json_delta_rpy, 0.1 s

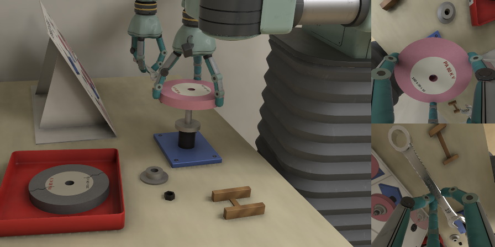R 489 -273 123, -1 0 -100, -64 77 0, 9, tips 0 -5 145, 24 12 146, -5 3 145. L 404 2 151, 0 1 -100, 99 17 0, 142, tips 0 80 147, 67 -39 147, -69 -40 146. Base. Camera 590 954 493, -17 -90 -40, -99 16 6

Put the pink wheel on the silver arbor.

{"right": {"position": {"x": -0.2, "y": 0.5, "z": 0.3}, "grip": 0.11}, "left": {"position": {"x": -0.1, "y": 0.3, "z": 0.0}, "grip": 0.90}}
